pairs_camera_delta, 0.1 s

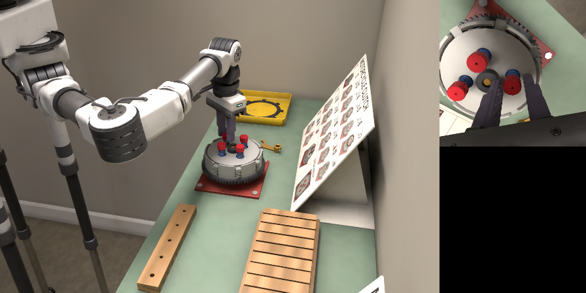R 17 -33 1130, 3 85 53, -59 -41 70, 27. Base. Camera 685, -3 -85 -53

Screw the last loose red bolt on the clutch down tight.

position x=+1 y=+0 z=+0 rotation rx=-0.1 ry=-2.8 rz=-1.8 grip=-27
